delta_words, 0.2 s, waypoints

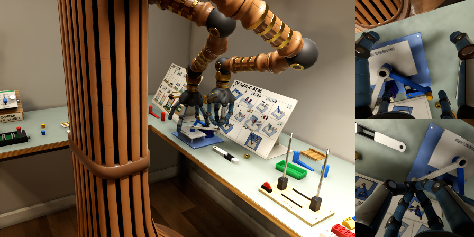R 225 546 1395, 0 100 0, -17 0 99, 12, tips 0 -14 179, 15 0 179, 0 17 179, -16 0 179. L 80 586 1482, -5 100 3, -88 -6 47, 195, tips 0 110 179, 110 0 178, 1 -109 179, -110 0 179. Base. Camera 652, 1 36 93, 100 -4 0

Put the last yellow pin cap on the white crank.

R right 1 tipaway 0 close 12t500504498i495500497m500494497r505500497 L down 3 near 1 tipleft 1t500500500i499500500m500500499r500500499 B500500500
